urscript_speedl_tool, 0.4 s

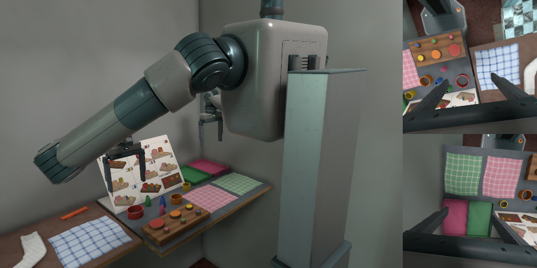R 48 432 1430, 0 100 0, -76 0 -65, 128. L -305 461 969, 0 100 0, -76 0 -65, 128. Base. Camera 658, 0 26 97, 100 2 0

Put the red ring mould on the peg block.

speedl(in_tool([0.001, 0.002, -0.001, 0.00, 0.00, 0.00]), a=5) # right
rq_move(0) # right
speedl(in_tool([0.002, 0.002, -0.001, 0.00, 0.00, 0.00]), a=5) # left
rq_move(0) # left
set_base([0.149, 0.087, -0.116])
